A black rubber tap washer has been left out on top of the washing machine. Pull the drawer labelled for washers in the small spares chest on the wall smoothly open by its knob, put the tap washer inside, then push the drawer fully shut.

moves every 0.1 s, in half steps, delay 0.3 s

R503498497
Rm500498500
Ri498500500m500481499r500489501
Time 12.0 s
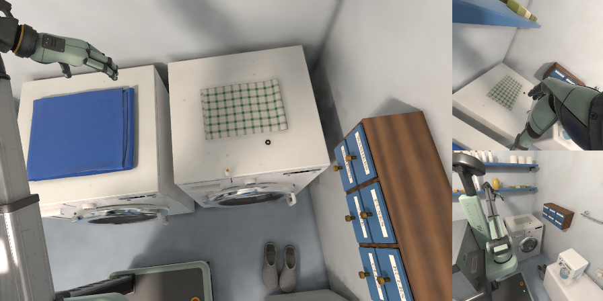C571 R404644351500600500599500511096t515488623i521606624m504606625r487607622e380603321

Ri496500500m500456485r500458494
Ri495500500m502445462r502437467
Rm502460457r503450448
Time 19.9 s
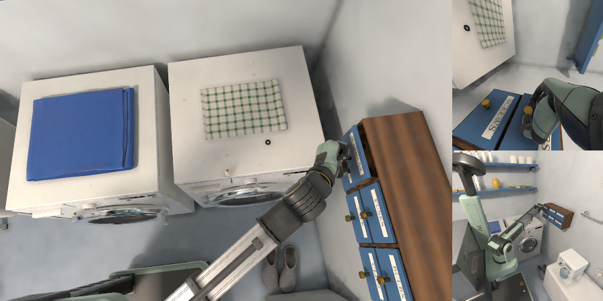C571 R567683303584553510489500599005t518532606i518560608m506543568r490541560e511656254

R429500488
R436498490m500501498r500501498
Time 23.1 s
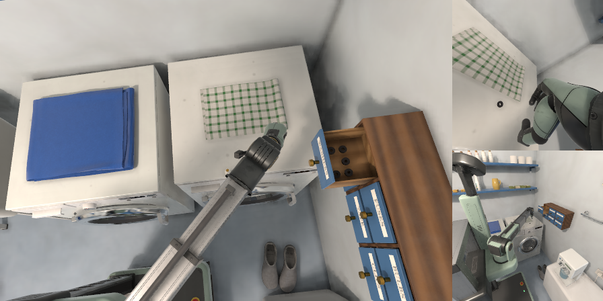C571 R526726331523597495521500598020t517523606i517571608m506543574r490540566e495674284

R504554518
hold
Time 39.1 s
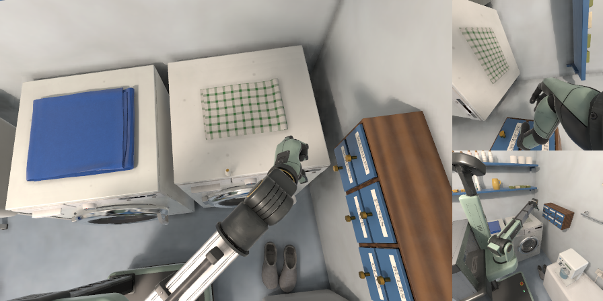C571 R536675299564576507489500599028t516517607i516576608m506543575r490540566e492640251

hold
hold
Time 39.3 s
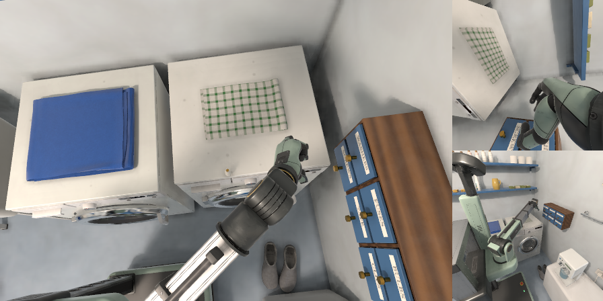C571 R536675299564576507489500599028t516517607i516576608m506543575r490540566e492640251

hold
hold
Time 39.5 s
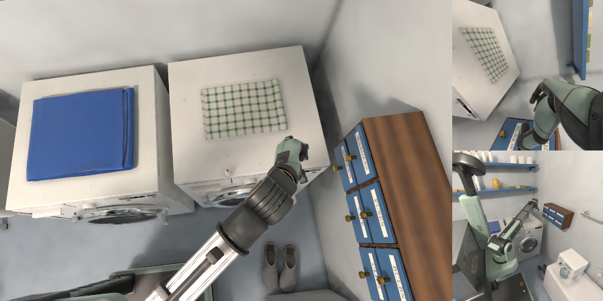C571 R536675299564576507489500599028t516517607i516576608m506543575r490540566e493640251

hold
hold
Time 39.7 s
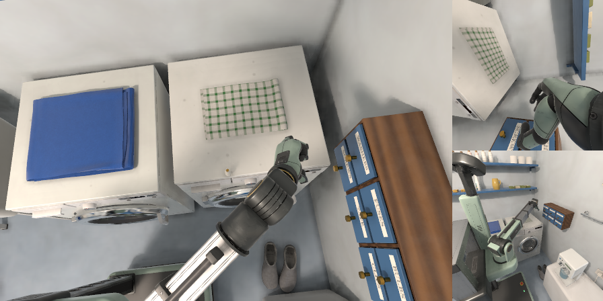C571 R536675299564576507489500599028t516517607i516576608m506543575r490540566e493640251

hold
hold
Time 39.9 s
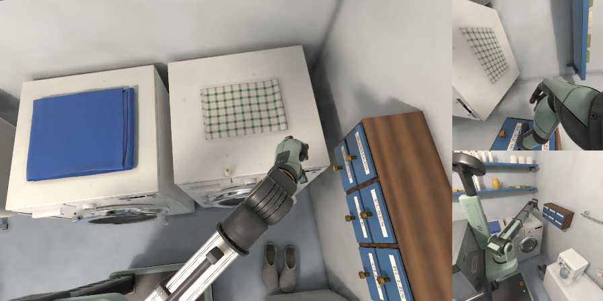C571 R536675299564576507489500599028t516517607i516576608m506543575r490540566e493640251

hold
hold
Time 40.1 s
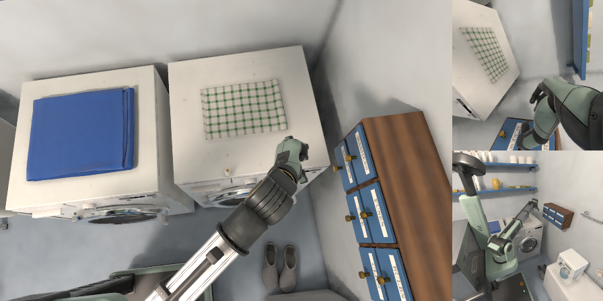C571 R536675299564576507489500599028t516517607i516576608m506543575r490540566e493640251

hold
hold
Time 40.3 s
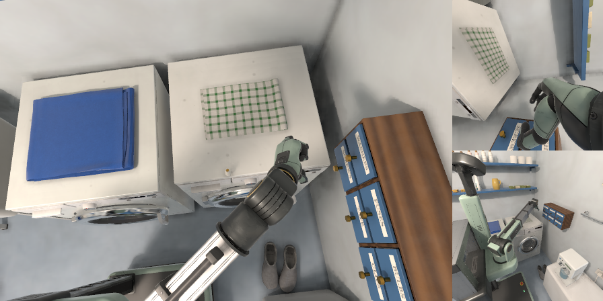C571 R536675299564576507489500599028t516517607i516576608m506543575r490540566e493640251

done
